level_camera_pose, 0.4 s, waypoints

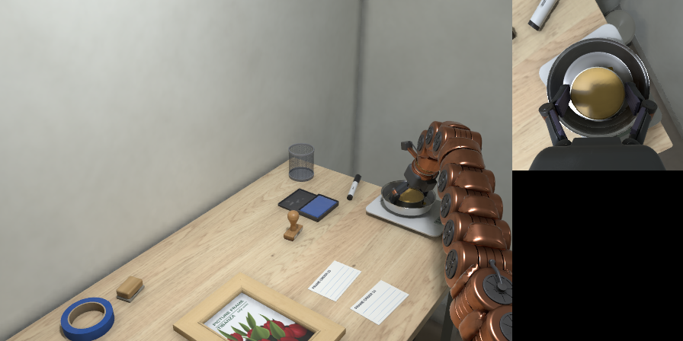R 393 824 1276, -15 91 38, 93 0 36, 86. Camera 872, -2 49 87, 100 4 0
R598706569485591538593500536086

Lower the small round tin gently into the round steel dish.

R598704569486591538593500536089
